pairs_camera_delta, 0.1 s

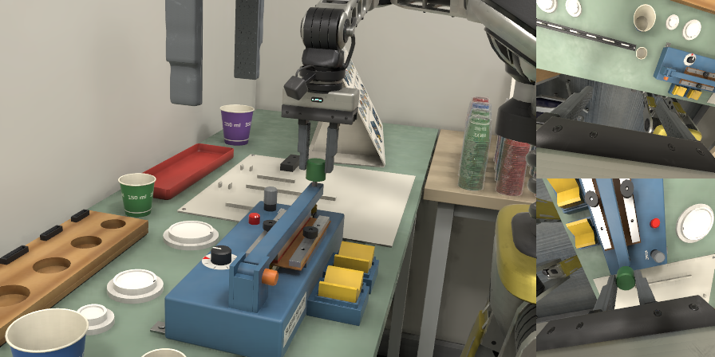R 77 -25 996, -4 95 32, -95 -13 28, 30. L -37 -80 477, -4 95 32, 31 -29 90, 110. Base. Camera 1261, 4 -95 -32

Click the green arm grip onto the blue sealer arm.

R: position x=+0 y=+1 z=+0 grip=-10 | base forward=+0 left=+0 turn_left=+0.0
